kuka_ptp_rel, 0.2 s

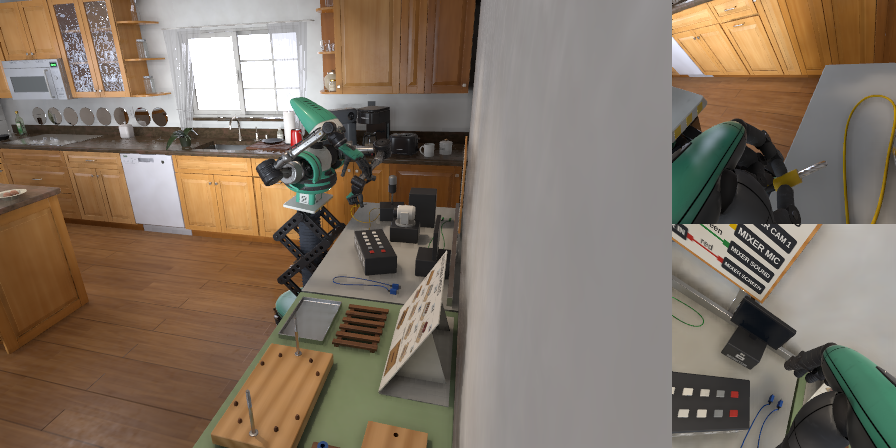R joints 33 102 11 103 102 -87 15, 408 -436 419, 0 0 -100, 100 0 0, 96, tips 15 -12 123, 21 106 124, 4 106 125, -13 107 122, -28 104 102. L joints 103 14 -110 119 112 -101 -115, 253 77 79, 18 19 -97, 74 -68 0, 1, tips 18 -35 105, 20 -57 107, 7 -45 63, -10 -43 56, -22 -42 51. Torso joints 253. Base. Camera 950 -2034 899, -34 86 -38, 93 36 -3

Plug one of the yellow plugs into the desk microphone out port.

L: PTP_REL {A1 2.95, A2 -1.87, A3 -4.18, A4 5.87, A5 -5.14, A6 1.59, A7 -7.36}
L: GRIP(0.0)
